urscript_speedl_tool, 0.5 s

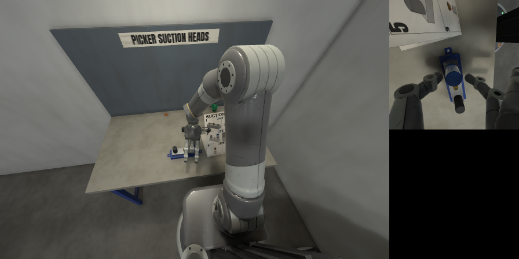R -11 717 443, -1 99 -11, -8 -11 -99, 51, tips 0 -39 176, 30 125 157, 0 36 178, -30 125 157. Base. Head -7 52. Camera 818, 0 78 62, 100 0 0

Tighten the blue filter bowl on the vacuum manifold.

speedl(in_tool([0.000, -0.001, 0.000, -0.01, 0.00, 0.01]), a=5)
rq_move(223)
set_thumb([0.000, 0.023, 0.000])
set_index([0.000, 0.000, 0.000])
set_middle([0.000, -0.025, -0.001])
set_ring([0.000, 0.000, 0.000])
set_base([0.000, 0.000, 0.000])
set_head([0.00, 0.00])
